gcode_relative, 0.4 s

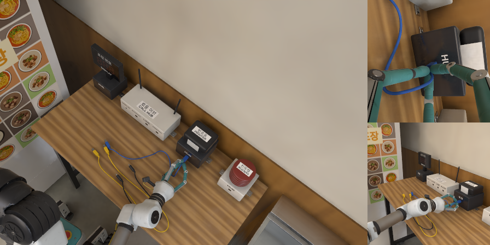R 530 -397 43, 95 3 -30, 23 -68 69, 2, tips 0 -5 199, 8 5 200, -6 4 199. Base. Camera -17 -569 1335, 48 18 -86, 49 -86 10

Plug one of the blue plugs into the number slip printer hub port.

G91 G1 X-10.0 Y1.7 Z-0.8 A0.0 B0.0 C0.0 S0.0
M100 (thumb) 0.0 -1.1 0.7
M100 (middle) -0.5 1.0 0.4
